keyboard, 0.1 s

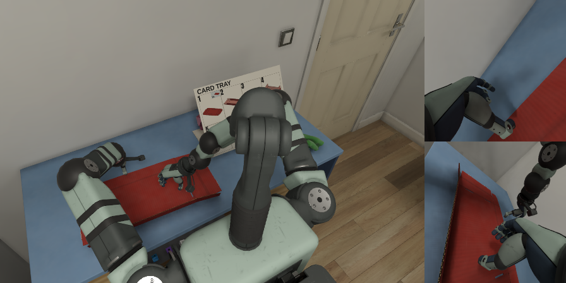R -145 833 605, -6 100 2, -96 -6 28, 48, tips 12 9 104, 18 69 105, 3 70 105, -10 70 102. L -357 873 731, -2 100 5, 42 5 -90, 46, tips 13 0 101, 13 -80 102, 5 -37 62, -8 -33 55. Base. Camera 911, 0 71 71, 100 0 0

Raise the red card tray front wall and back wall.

R> d3 r1 s4 e4 L> f5 w2 z10 thumb 0 2 0 index 0 -4 -1
